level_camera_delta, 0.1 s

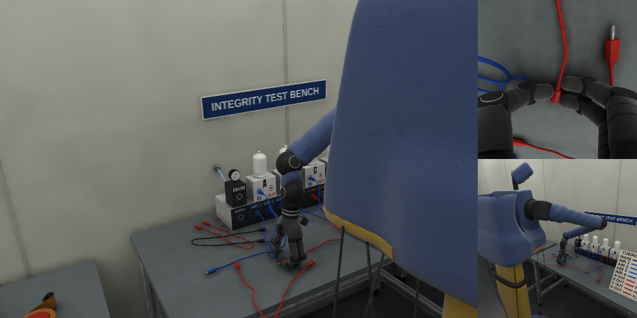R 115 795 1169, -12 99 -8, 52 -1 -86, 8, tips 0 -17 159, 15 14 159, -15 14 161. Base. Camera 799, -2 32 95, 100 6 0

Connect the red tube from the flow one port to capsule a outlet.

R500501501500500500492t500510493i500492496m500491495 B500500500
